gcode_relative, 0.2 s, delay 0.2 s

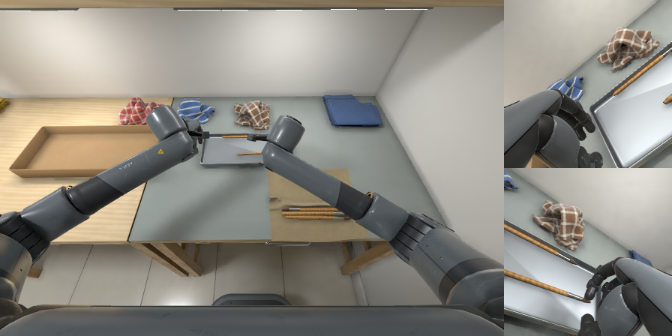R 597 -93 64, -1 0 -100, 97 -24 0, 8, tips 17 29 108, 25 64 109, 6 44 74, -13 40 66. L 611 189 80, 0 0 -100, -100 0 0, 27, tips 17 -25 123, 26 -69 124, 6 -69 124, -13 -40 66. Base. Head 0 54. Camera 123 0 630, 58 0 -81, 0 -100 0

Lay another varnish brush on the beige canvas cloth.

T1 G91 G1 X16.5 Y19.0 Z-5.1 A0.0 B0.0 C0.0 S8.5
T2 G91 G1 X0.0 Y0.0 Z0.0 A0.0 B0.0 C0.0 S29.8
T2 M100 (thumb) -0.4 6.7 1.6
T2 M100 (index) 0.0 -3.6 0.7
T2 M100 (middle) 0.0 -3.4 0.9
T2 M100 (ring) 0.0 0.4 2.5
